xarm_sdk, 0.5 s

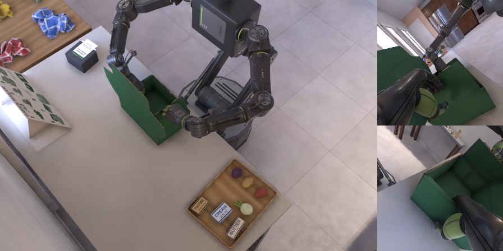R 501 -101 797, 3 1 -100, -13 99 1, 2, tips 17 39 123, 20 57 125, 4 55 124, -11 52 120, -27 56 108. L 518 184 943, -2 -36 -93, 6 93 -36, 29, tips 15 -25 124, 21 -68 125, 4 -70 126, -12 -69 121, -27 -71 109. Base. Camera 1149 892 2506, -36 -35 -87, -72 70 1
right.set_servo_cartesian([501.0, -101.1, 797.3, 179.6, 1.6, -172.8])
right.set_gripper_position(21)
right.move_thumb(17.4, 38.9, 122.8)
right.move_index(20.3, 57.4, 124.5)
right.move_middle(4.3, 55.3, 123.8)
right.move_ring(-11.0, 52.1, 120.4)
right.move_little(-27.0, 56.1, 108.4)
left.set_servo_cartesian([518.3, 183.9, 943.1, -158.7, 0.2, 176.5])
left.set_gripper_position(257)
left.move_thumb(15.0, -25.3, 124.5)
left.move_index(20.6, -68.4, 125.0)
left.move_middle(4.1, -70.2, 126.5)
left.move_ring(-12.5, -69.4, 121.5)
left.move_little(-27.0, -71.3, 109.0)
base.move(0.0, 0.0, 0.0)

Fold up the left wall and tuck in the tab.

right.set_servo_cartesian([501.1, -101.4, 791.2, 179.9, 1.6, -172.7])
right.set_gripper_position(0)
right.move_thumb(15.4, 74.9, 101.8)
right.move_index(19.6, 34.4, 113.5)
right.move_middle(5.0, 47.8, 119.6)
right.move_ring(-10.4, 45.0, 117.2)
right.move_little(-26.9, 55.9, 108.4)
left.set_servo_cartesian([517.3, 169.7, 930.6, -160.3, 0.3, 176.6])
left.set_gripper_position(402)
left.move_thumb(14.9, -15.2, 124.5)
left.move_index(20.7, -78.5, 125.0)
left.move_middle(4.2, -84.7, 125.1)
left.move_ring(-12.5, -78.5, 121.5)
left.move_little(-28.0, -80.4, 109.1)
